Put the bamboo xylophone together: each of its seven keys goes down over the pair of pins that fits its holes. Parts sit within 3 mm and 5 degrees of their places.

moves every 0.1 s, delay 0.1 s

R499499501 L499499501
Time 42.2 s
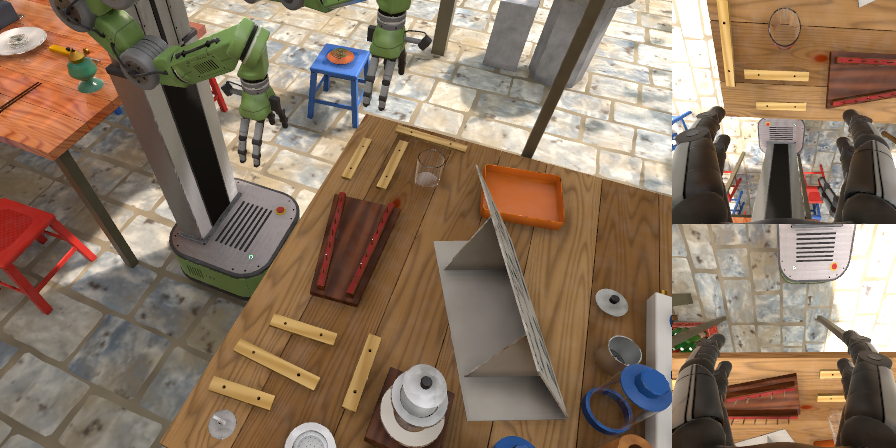C552 R457681457501600501540499592126t518426647i518574647m482574647r482426647e390644484 L530655475501600500462500407126t518574647i518426647m482426647r482574647e478619527

B502497500
B507488501
B513476503
B519465505
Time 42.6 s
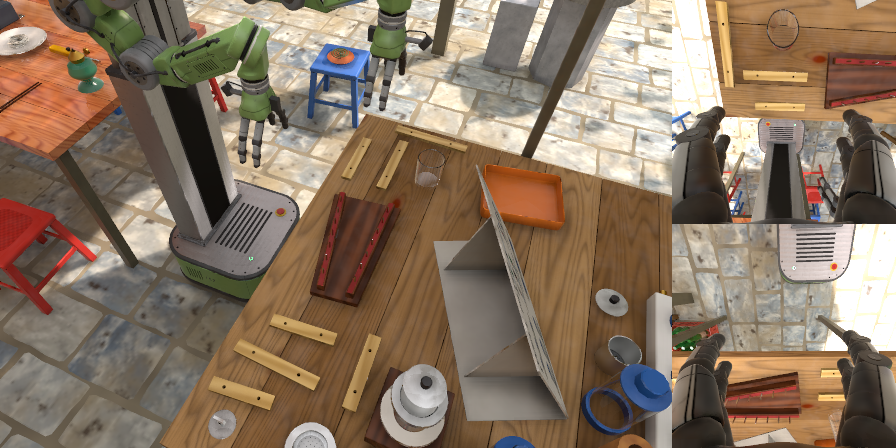C552 R457680455501600500539499592126t518426647i518574647m482574647r482426647e390644482 L531654473501600499462500407126t518574647i518426647m482426647r482574647e479619525

B525456506
B529450506
R500501498 B530446507
B531445507
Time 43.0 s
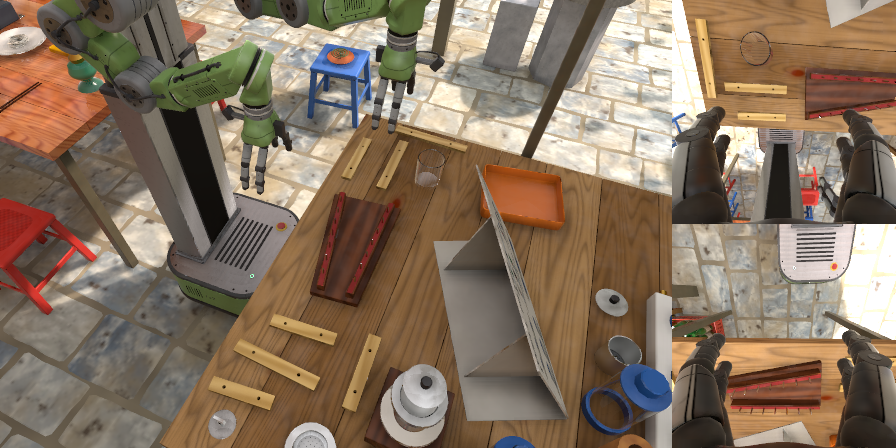C552 R461681432501600501538499593126t518426647i518574647m482574647r482426647e394644462 L534655452501600500464500407126t518574647i518426647m482426647r482574647e481619506

B530447507
B527452506
B523459505
B517469504
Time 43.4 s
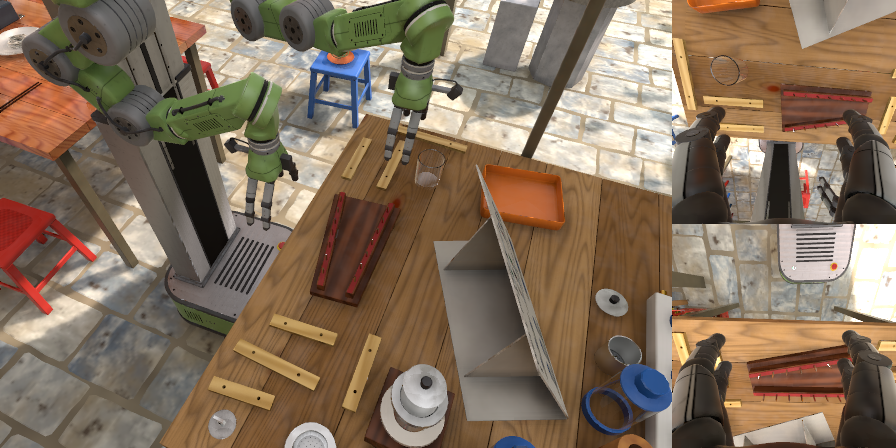C552 R466681408501600501536498593126t518426647i518574647m482574647r482426647e398644436 L539655429501600500466500406126t518574647i518426647m482426647r482574647e484619482

B511480502
hold
hold
hold
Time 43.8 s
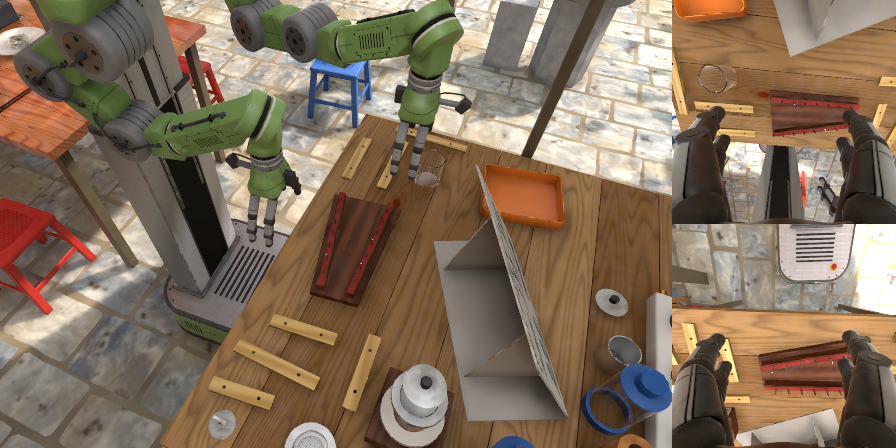C552 R468681400501600501536498593126t518426647i518574647m482574647r482426647e399644425 L540655422501600500466501406126t518574647i518426647m482426647r482574647e486619473

hold
hold
hold
hold
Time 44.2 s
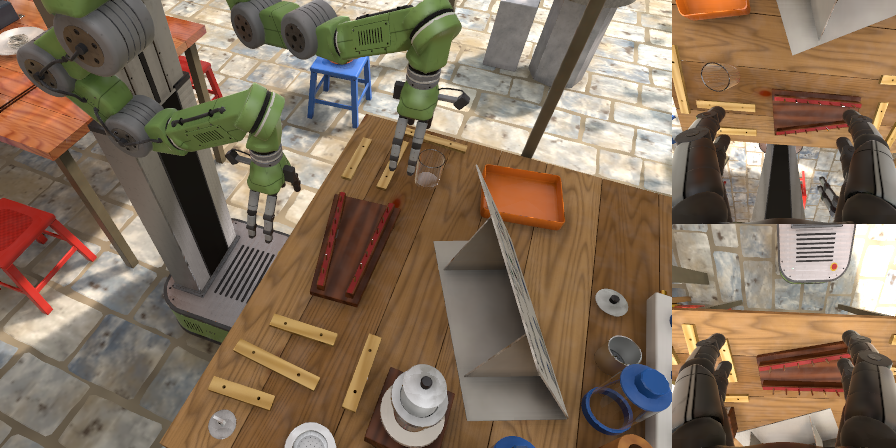C552 R468681402501600501536499593126t518426647i518574647m482574647r482426647e400644426 L540655424501600500466500406126t518574647i518426647m482426647r482574647e486619473

hold
hold
hold
R507503496t500503500i500498500m500498500r500502500
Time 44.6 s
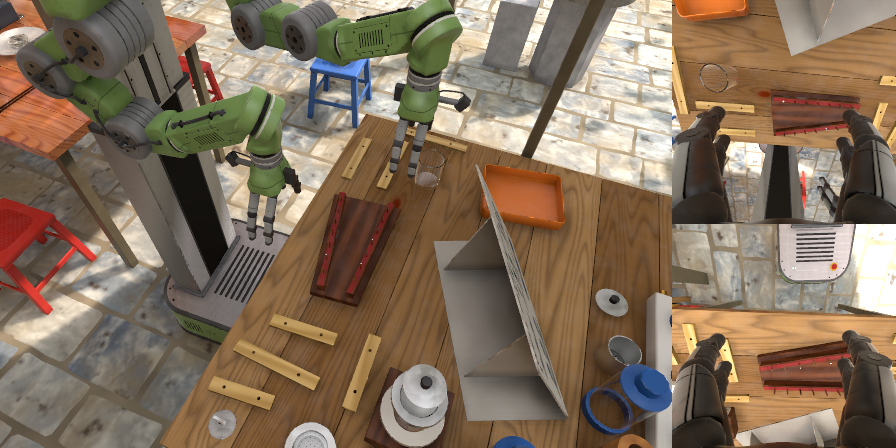C552 R468681401501600501536499593126t518426647i518574647m482574647r482426647e400644426 L540655423501600500466500406126t518574647i518426647m482426647r482574647e486619472

R518508488t500508500i500492500m500492500r500508500
R532514478500501500500t500512500i500488500m500488500r500512500
R542518468500502500500t500511500i500489500m500489500r500511500e543510481
R540518456499502499500t500508500i500489500m500489500r500511500e542504478
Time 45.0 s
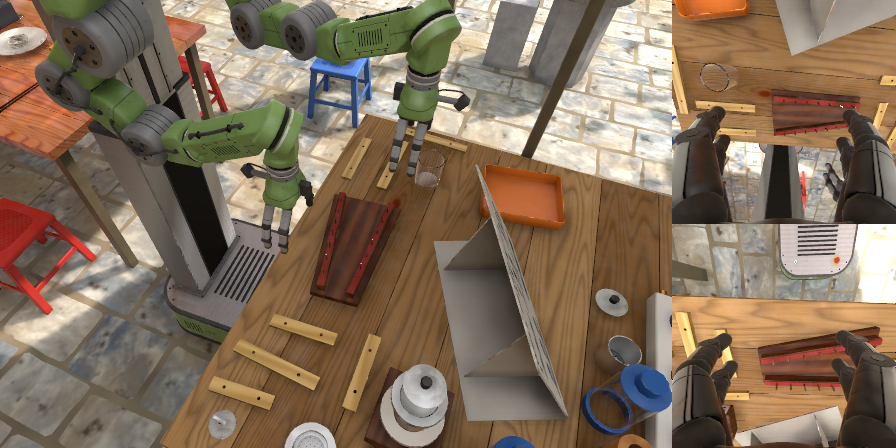C552 R477685394500600501536499593112t518436647i518564647m482564647r482436647e408647423 L540655423502600500466500406126t518574647i518426647m482426647r482574647e486619472

R527514448499503498500t500506500i500489500m500489500r500511500
R503507443499503498500t500504500i500489500m500489500r500511500
R481502439499503499500t500505500i500489500m500489500r500511500
R468504439499503499500t500507500i500489500m500489500r500511500
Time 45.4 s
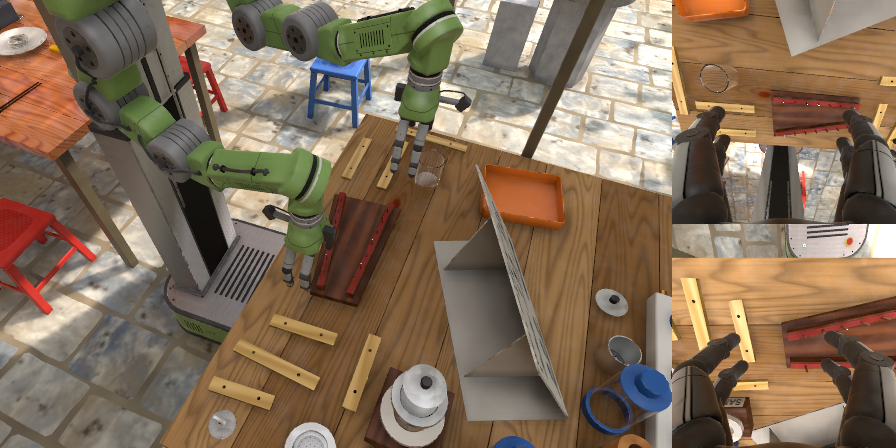C552 R485691371500600502540498592092t518444647i518552647m482552647r482449647e423648413 L540655423501600500466500406126t518574647i518426647m482426647r482574647e486619473

R466508440499503499500t500508500i500489500m500489500r500511500
R472517441t500509500i500489500m500489500r500511500
R479525444498502500500t500509500i500489500m500489500r500511500
R486532456t500509500i500488500m500488500r500512500e504508479
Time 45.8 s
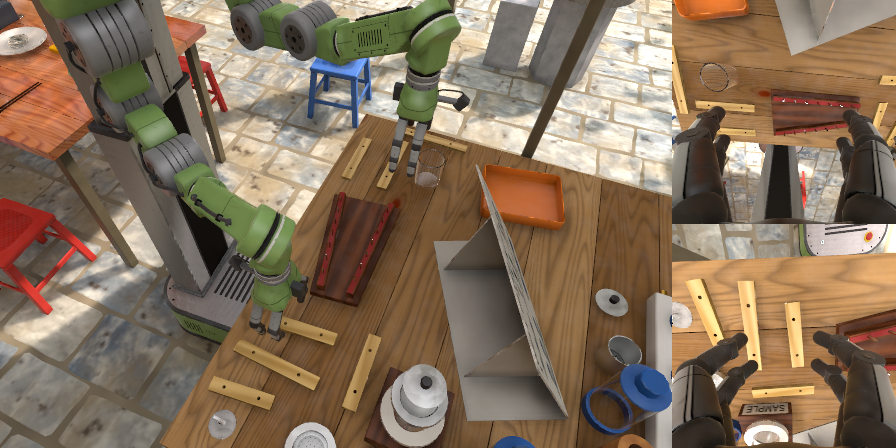C552 R472696346501600502543497590070t518453647i518539647m482539647r482461647e423648403 L540655423502600500466500406126t518574647i518426647m482426647r482574647e486619473

R490534470t500508500i500495500m500495500r500505500
R494527485t500510500i500494500m500494500r500506500
R497517495t500512500
R498508500t500506499i500489498m500489498r500511498
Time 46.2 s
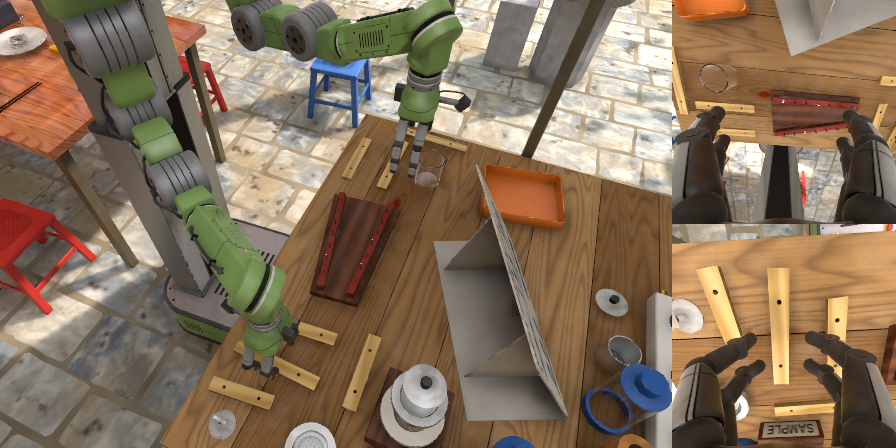C552 R469709334501600502544498590050t518464647i518531647m482531647r482469647e424652396 L540655423501600500466500406126t518574647i518426647m482426647r482574647e486619473

R499502501i500498499m500498499r500502499
Rt500503499i500497499m500497499r500503499
Rt500503500i500504500m500504500r500496500
hold
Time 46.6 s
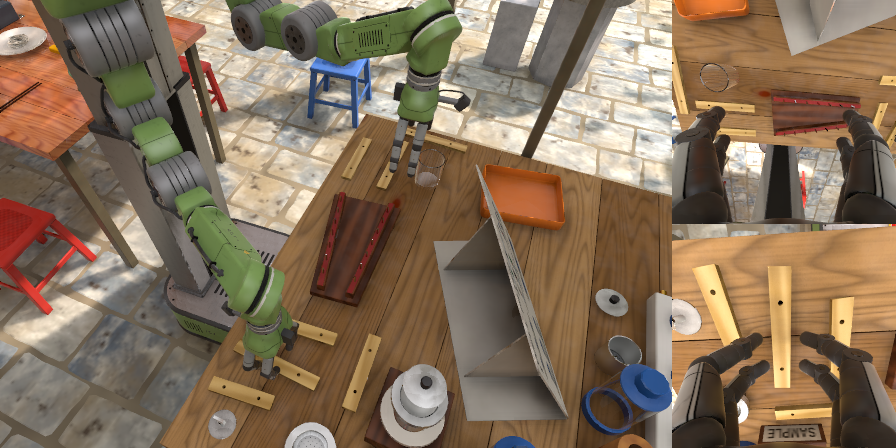C552 R469710334501600501544499590039t518470646i518526646m482526646r482474646e424653397 L540655423501600500466500406126t518574647i518426647m482426647r482574647e486619473

Ri500502501m500502501r500498501
R499499502
R498498503
hold
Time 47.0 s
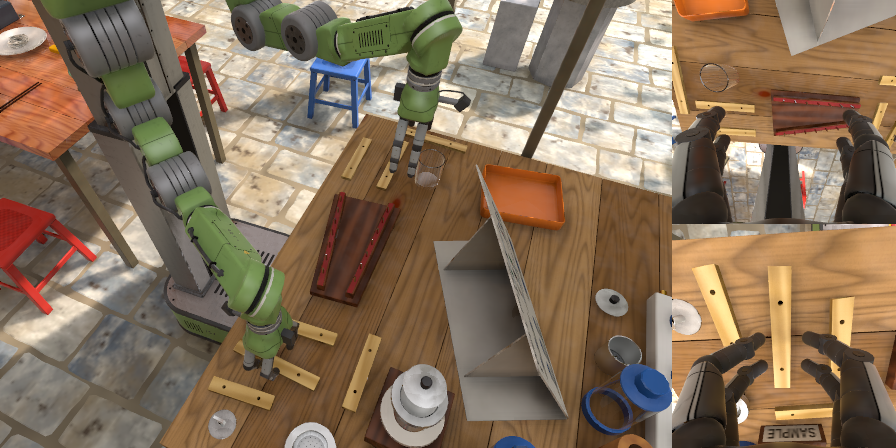C552 R469711334501600501544499590040t518472646i518528647m482528647r482472647e424653397 L540655423501600500466500406126t518574647i518426647m482426647r482574647e486619473

hold
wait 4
R499503500500501500500
R499507500
R499512500500501500500
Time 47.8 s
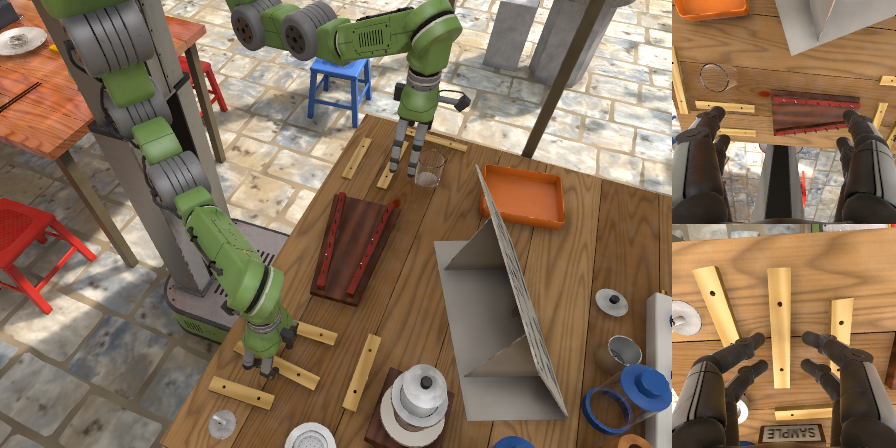C552 R469711334501600501544499590040t518472646i518528647m482528647r482472647e424653397 L540655423501600500466500406126t518574647i518426647m482426647r482574647e486619473

R499515500
R498516500500501500500
R499513501
R499509501
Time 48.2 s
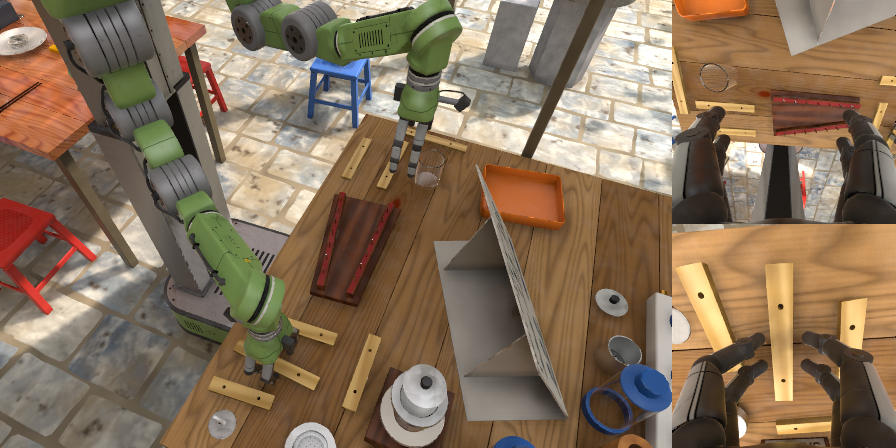C552 R468717334501600501546498589040t518472646i518528647m482528647r482472647e424656397 L540655423501600500466500406126t518574647i518426647m482426647r482574647e486619473

R499506501
hold
Rr500499500
hold
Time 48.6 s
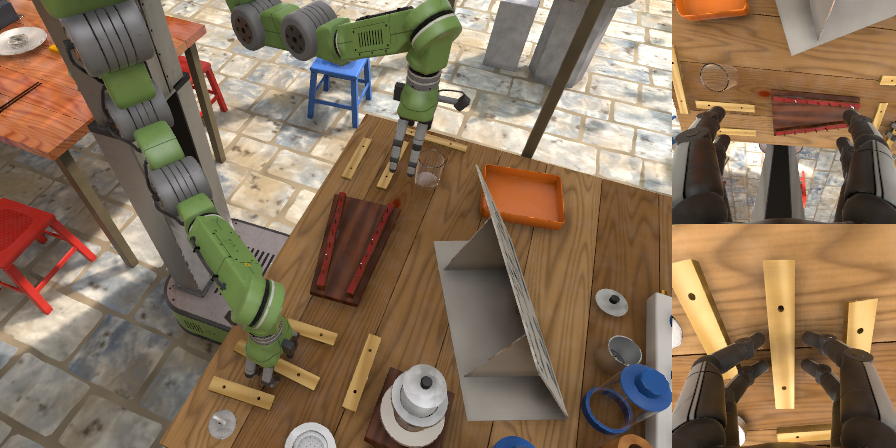C552 R468720334501600501546499589040t518472646i518528647m482528647r482473647e424656397 L540655423501600500466500406126t518574647i518426647m482426647r482574647e486619473

hold
Rt500504500i500495500m500495500r500505500
hold
Rt500504500i500494500m500494500
R499502502t500504500i500494500m500494500r500505500
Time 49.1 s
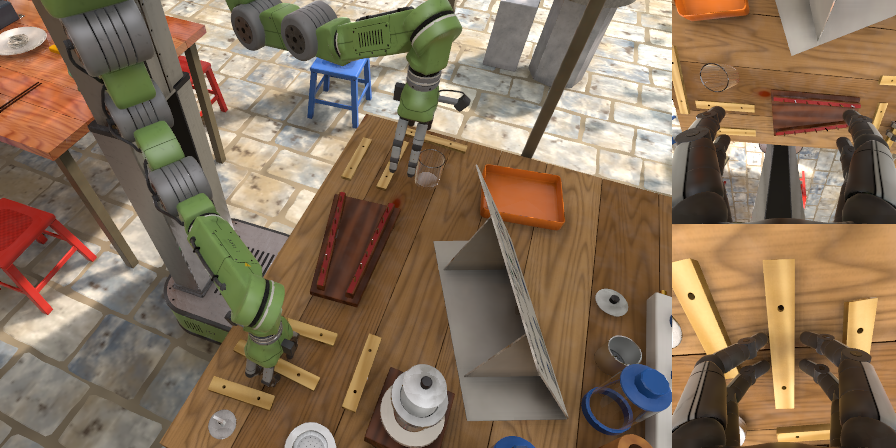C552 R468720334501600501546498589034t518476646i518525647m482525647r482476647e424656397 L540655423501600500466500406126t518574647i518426647m482426647r482574647e486619472

Rt500504500i500494500m500494500r500505500
Rt500504500m500494500r500505500
Rt500504500i500494500m500494500r500505500
Rt500501500i500496499m500496499r500503499
Rt500505498i500491497m500490497r500509497
Rt500509496i500485494m500485494r500514494
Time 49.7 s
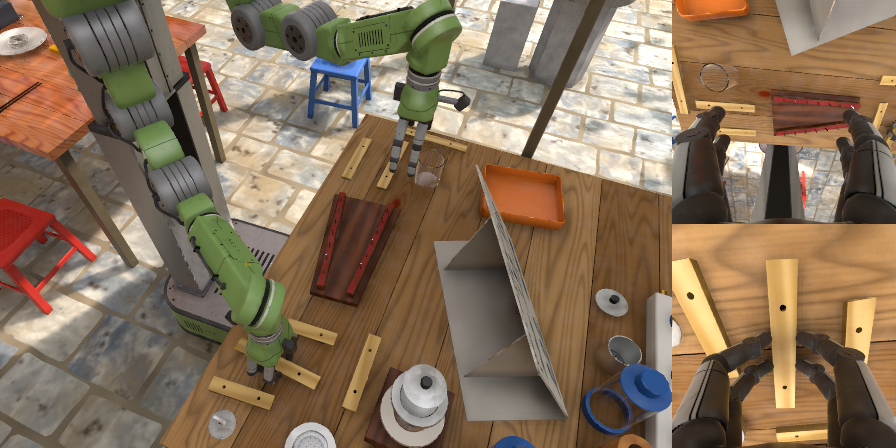C552 R469720334502600501546498589026t518479647i518521647m482521647r482479647e424656397 L540655423501600500466500406126t518574647i518426647m482426647r482574647e486619472

Rt500510496i500484494m500484494r500516494
Ri500485495r500515495
R498502501
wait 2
R498500502
R498495502
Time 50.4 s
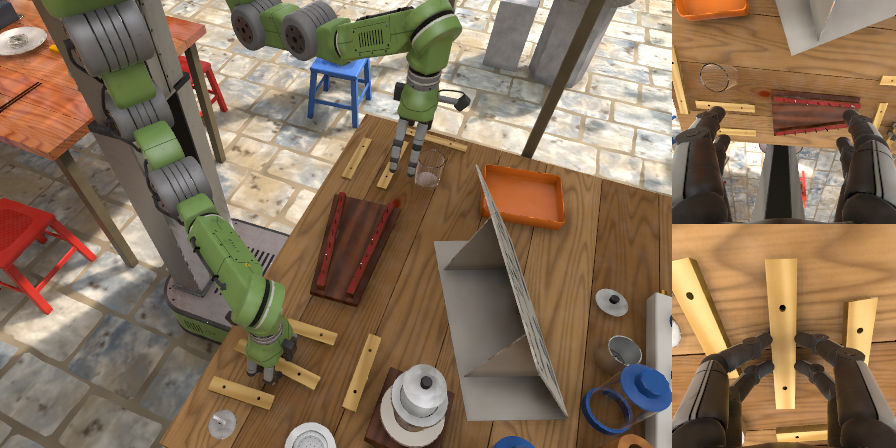C552 R469720334501600501546498589023t518480646i518519646m482519646r482480646e424657397 L540655423501600500466500406126t518574647i518426647m482426647r482574647e486619472

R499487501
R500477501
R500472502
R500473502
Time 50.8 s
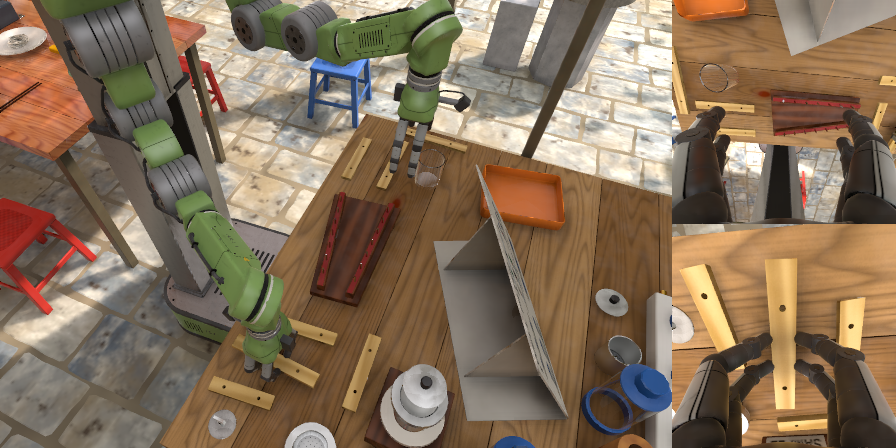C552 R468714334501600501546499589023t518480646i518519646m482519646r482480646e424655397 L540655423501600500466500406126t518574647i518426647m482426647r482574647e486619472

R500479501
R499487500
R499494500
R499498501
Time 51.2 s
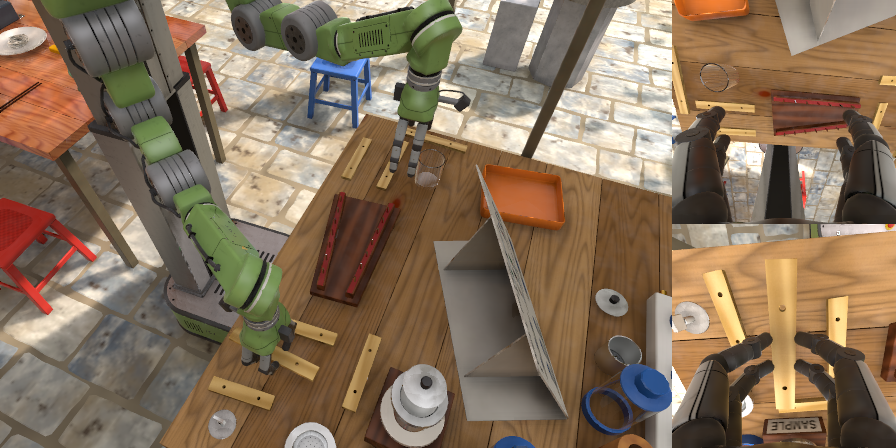C552 R468706334501600501546499589021t518481646i518518646m482518646r482482646e424652397 L540655423501600500466500406126t518574647i518426647m482426647r482574647e486619473

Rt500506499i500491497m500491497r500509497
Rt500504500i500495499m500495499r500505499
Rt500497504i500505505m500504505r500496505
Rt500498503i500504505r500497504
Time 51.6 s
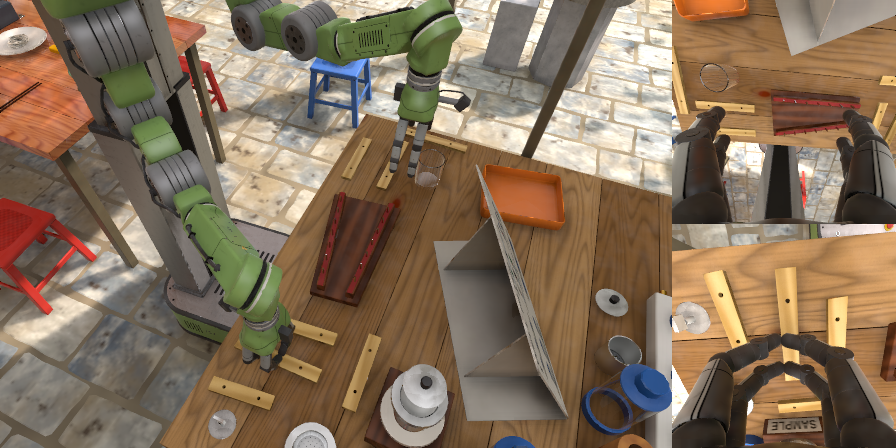C552 R468706334501600501546499589000t518491643i518505642m482506642r482493643e424652396 L540655423501600500466500406126t518574647i518426647m482426647r482574647e486619473

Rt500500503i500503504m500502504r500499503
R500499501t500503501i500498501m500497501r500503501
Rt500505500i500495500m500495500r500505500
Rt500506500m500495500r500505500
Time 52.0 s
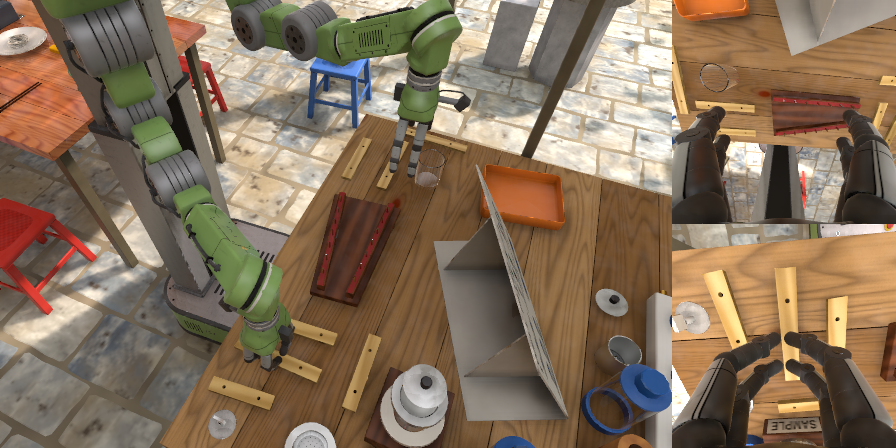C552 R468706334501600501546499589002t518490647i518508647m482508647r482492647e424652396 L540655423501600500466500406126t518574647i518426647m482426647r482574647e486619473

Rt500502499i500498499m500497499r500503499
Rt500506497i500492496m500490496r500509496
Rt500510495i500485493m500484492r500515493
Rt500512495i500483492m500483491r500517492
Ri500484493
Rm500484492
Rt500508496i500488494m500487494r500513494
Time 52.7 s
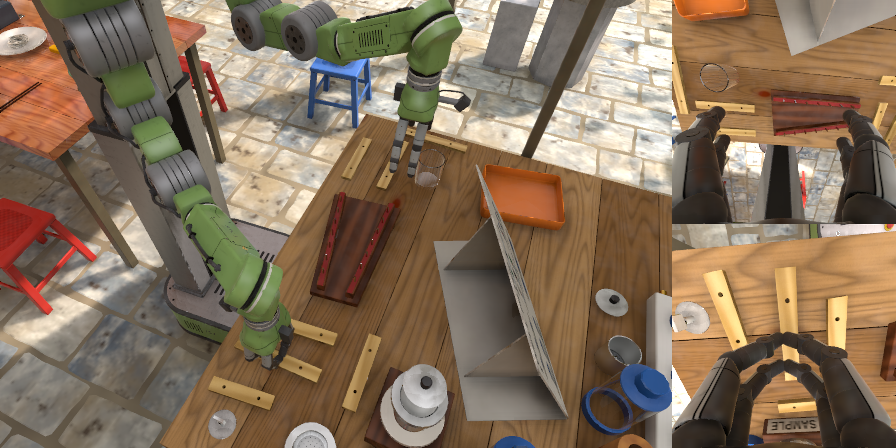C552 R468706334501600501546499589000t518494646i518505647m482505647r482494647e424652396 L540655423501600500466500406126t518574647i518426647m482426647r482574647e486619473

Rt500496499i500502498m500501498r500499498
Rt500484500i500517500m500517500r500483500
Rt500483500i500523500m500522500r500478500
Rt500482501m500520501
Rt500490500
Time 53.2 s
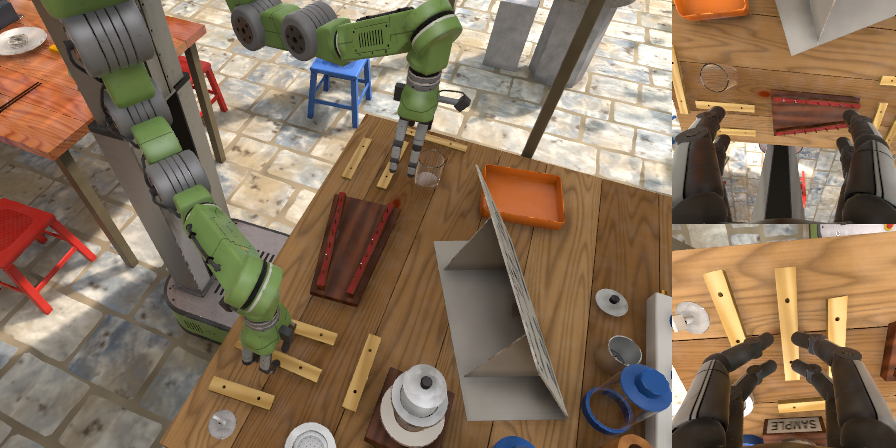C552 R468706334501600501546499589025t518479646i518520646m482520647r482479646e424652396 L540655423501600500466500406126t518574647i518426647m482426647r482574647e486619473

Rt500495500
hold
R499502503500499500500
R500507506500497500500
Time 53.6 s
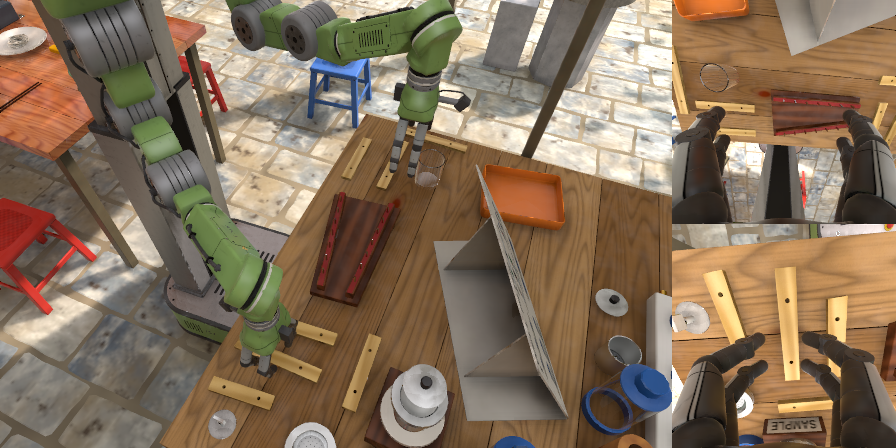C552 R468706334501600501546499589040t518472646i518528646m482528647r482472647e424652396 L540655423501600500466500406126t518574647i518426647m482426647r482574647e486619473

R500514508500496500500
R500521507499497500500
R500523505499498499500
R500521503
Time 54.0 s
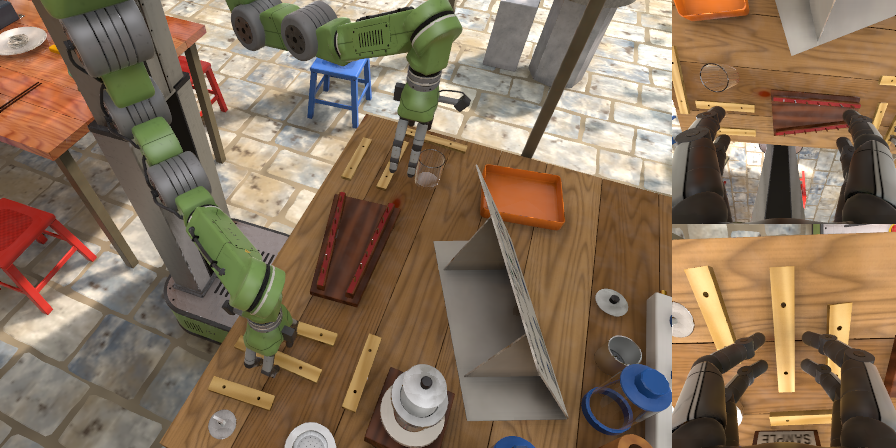C552 R469714336501600501542499591040t518472646i518528646m482528647r482472647e423655398 L540655423501600500466500406126t518574647i518426647m482426647r482574647e486619473

R499516501
R499512501500500500500
R499507501
hold
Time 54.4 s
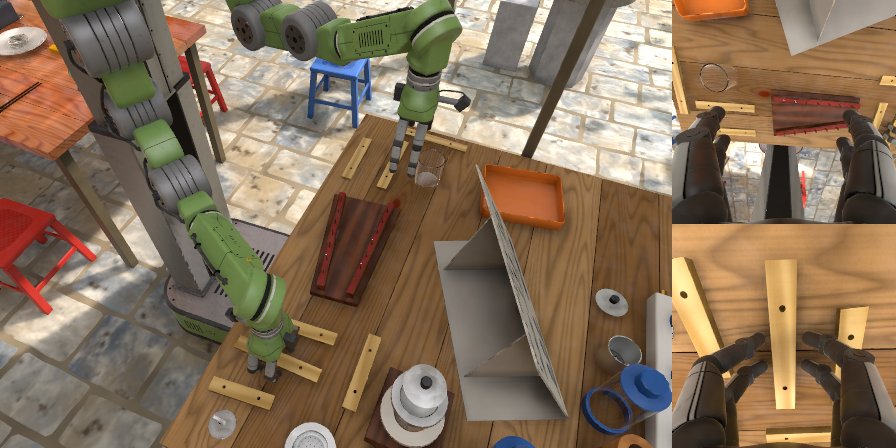C552 R469720336501600501541499591040t518472646i518528646m482528646r482472646e423657399 L540655423501600500466500406126t518574647i518426647m482426647r482574647e486619473

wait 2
Rt500502500i500498500m500498500r500502500
Rt500505500i500496500m500495500r500504500
hold
Rt500505500i500496500r500504500
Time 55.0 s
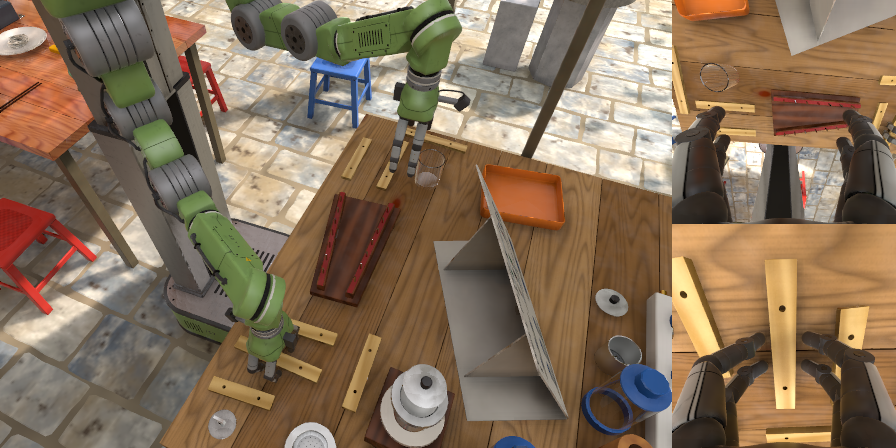C552 R469720336502600501541499591038t518473646i518527646m482527646r482473646e423657399 L540655423501600500466500406126t518574647i518426647m482426647r482574647e486619472

Rt500505500i500496500m500496500r500504500
Rm500496500r500504500
Rt500505500i500496500m500496500r500504500
R499503502t500505500i500496501m500496501r500504501
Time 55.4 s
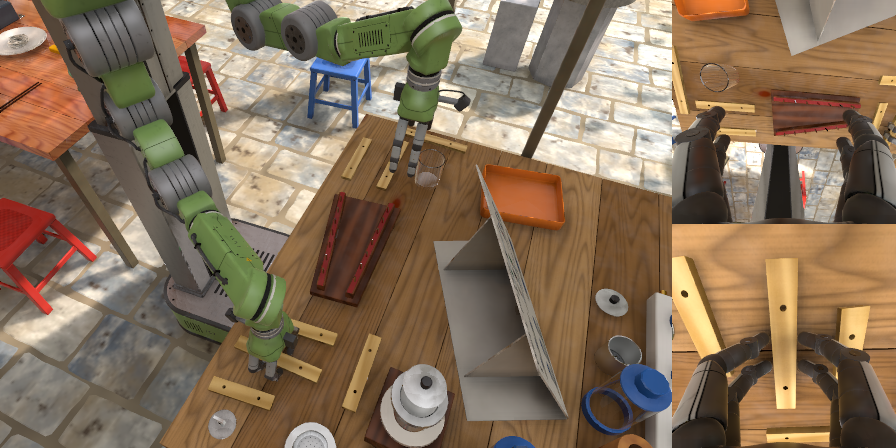C552 R469720336501600500541499591029t518477647i518523646m482523646r482478646e423657399 L540655423501600500466500406126t518574647i518426647m482426647r482574647e486619472

Rt500505500m500496501r500504501
Rt500501500i500500501m500499500r500501500
Rt500504498i500494498m500494498r500507498
R499502502t500508497i500489496m500488496r500512495
R499499502t500511496i500485495m500485495r500516494
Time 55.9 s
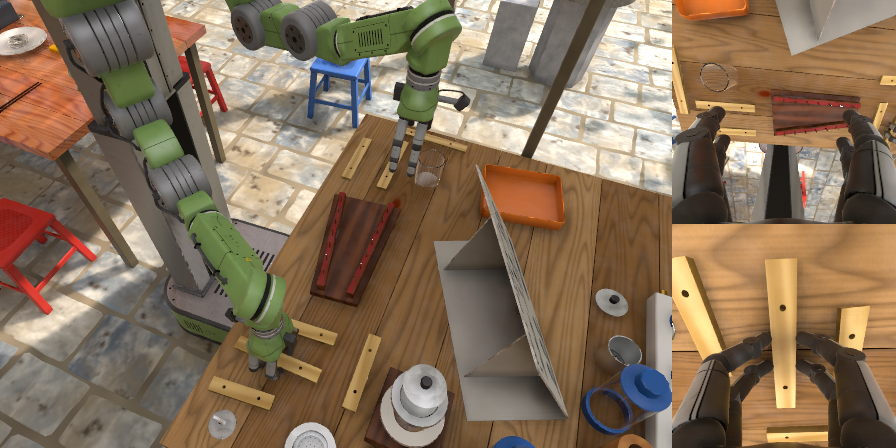C552 R469720336501600500541499591025t518479647i518521647m482521647r482480647e423657398 L540655423501600500466500406126t518574647i518426647m482426647r482574647e486619472

R499492502
R499483502i500486495m500486495r500514495
R499474502
R499471502
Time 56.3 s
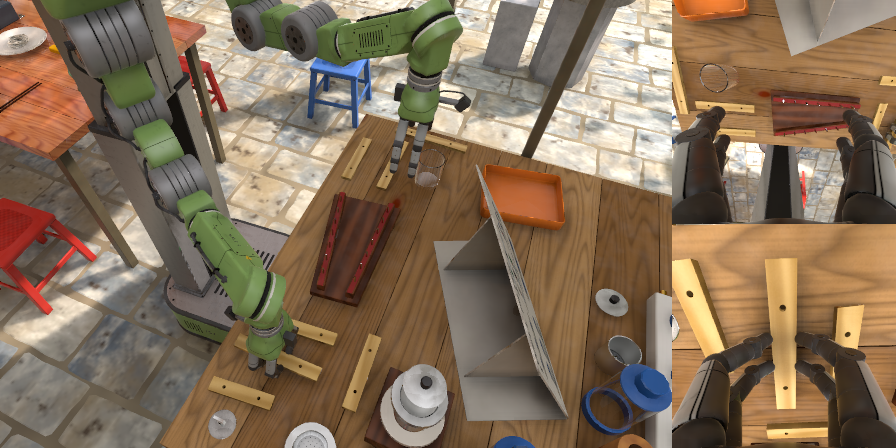C552 R469717336501600501541499591023t518481646i518520646m482520646r482481646e423656399 L540655423501600500466500406126t518574647i518426647m482426647r482574647e486619472

R500475501
R500482501
R500491501
hold
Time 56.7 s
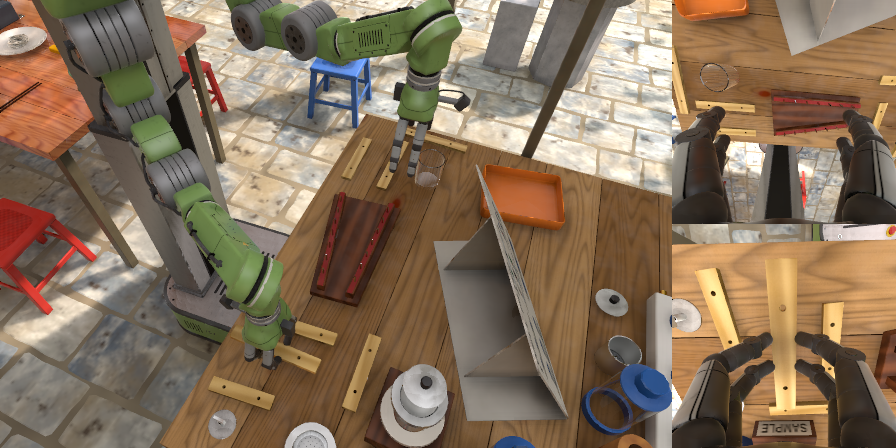C552 R469707337501600501541499591023t518481646i518520646m482520646r482481646e423653398 L540655423501600500466500406126t518574647i518426647m482426647r482574647e486619473

hold
R499499501
R499497501 L499500503500499500500t500497500i500503500m500503500r500497500
R500490502 L502503508500496500500t500492500i500509500m500509500r500491500
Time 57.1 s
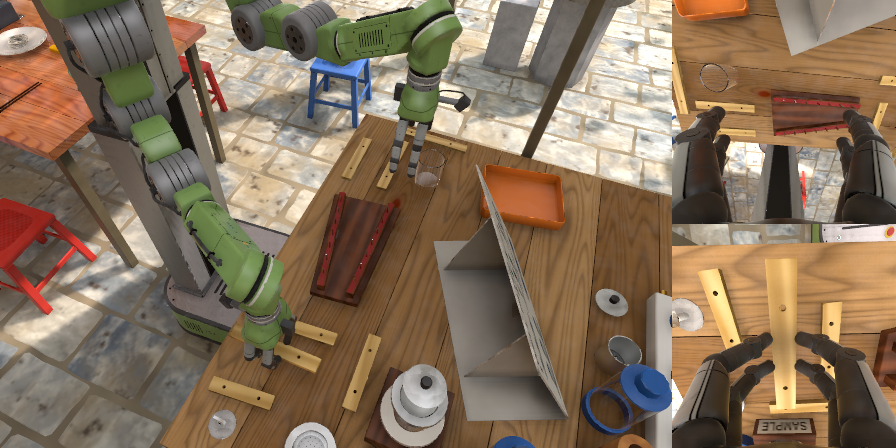C552 R469706337501600501541499591023t518481646i518520646m482520646r482481646e423653398 L540655423501600500466500406126t518574647i518426647m482426647r482574647e486619473

R502483505e502496499 L505507516500491500500t500488500i500512500m500512500r500488500e501504509
R510479521e502495507 L509513528500481500500t500489500i500511500m500511500r500489500e500509516
R519479538500499500500e502494515 L513517537500472500500t500492500i500511500m500511500r500489500
R526485550500498500500 L513518539500467500500t500494500i500511500m500511500r500489500
